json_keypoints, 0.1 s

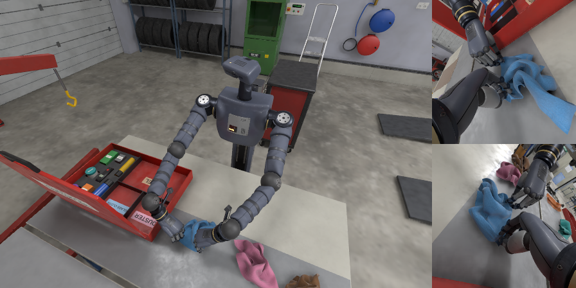R 688 -95 35, 3 -2 -100, 11 99 -1, 0, tips 16 45 122, 22 58 125, 4 55 124, -13 54 122, -28 56 109. L 682 44 40, 4 -1 -100, -24 97 -2, 0, tips 14 -51 120, 28 -51 124, 4 -57 126, -12 -50 122, -28 -51 109. Base. Camera 1011 228 982, -69 -28 -67, -38 92 1
{"right": {"points": [684.5, -92.5, 155.1, 687.1, -104.6, 35.3, 689.3, -84.7, 35.0], "thumb": [16.1, 44.7, 121.6], "index": [21.5, 57.8, 124.6], "middle": [4.5, 55.0, 123.9], "ring": [-12.6, 54.1, 121.5], "little": [-27.9, 56.0, 109.1]}, "left": {"points": [677.2, 45.4, 160.1, 679.4, 53.7, 39.9, 684.1, 34.2, 40.4], "thumb": [14.3, -50.7, 119.8], "index": [28.3, -51.3, 124.3], "middle": [3.8, -57.3, 126.0], "ring": [-12.3, -49.6, 121.9], "little": [-27.6, -51.1, 109.5]}, "base": [0.0, 0.0, 0.000]}

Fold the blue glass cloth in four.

{"right": {"points": [675.4, -93.1, 175.8, 677.9, -105.1, 56.0, 680.0, -85.2, 55.8], "thumb": [17.9, 58.2, 115.5], "index": [20.5, 46.8, 121.6], "middle": [4.8, 52.5, 123.2], "ring": [-12.6, 53.1, 121.5], "little": [-27.8, 55.7, 109.1]}, "left": {"points": [671.5, 51.1, 179.8, 673.5, 59.2, 59.7, 678.3, 39.8, 60.2], "thumb": [19.3, -72.0, 107.3], "index": [19.4, -36.7, 117.1], "middle": [4.7, -45.0, 120.0], "ring": [-12.3, -49.9, 121.9], "little": [-27.5, -51.0, 109.5]}}
